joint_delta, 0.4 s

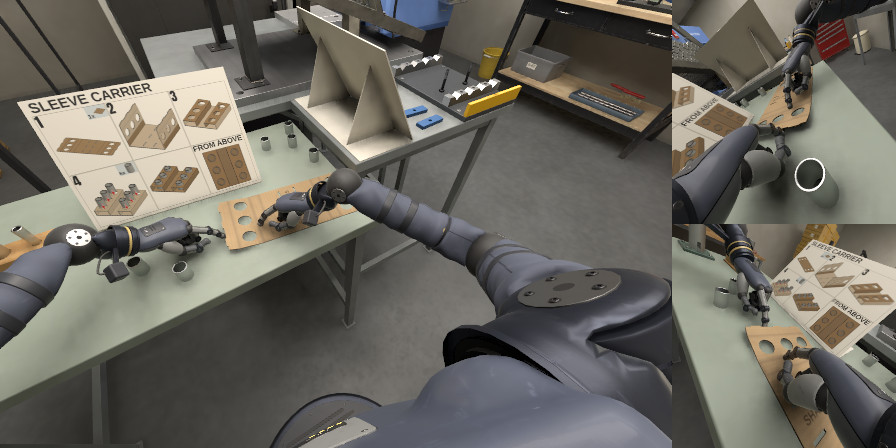R joints 30 39 -37 103 57 -55 5, 546 -124 -5, 3 26 -96, 81 56 18, 0, tips 33 78 95, 29 111 121, 6 41 64, -10 37 59, -22 37 54. L joints 60 36 -72 76 109 -47 -49, 588 79 -7, -2 -27 -96, -35 90 -25, 0, tips 33 -78 94, 28 -110 121, 5 -40 64, -10 -38 59, -22 -37 55. Torso joints 677. Base. Camera 118 -37 534, 56 -30 -77, -48 -88 0

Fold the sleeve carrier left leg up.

R495493493481497510489500i499499501m500500500r500500499l500500500 L490492510490512501486500t500500500i500500500m500500500r500501501l500500500 B500500500
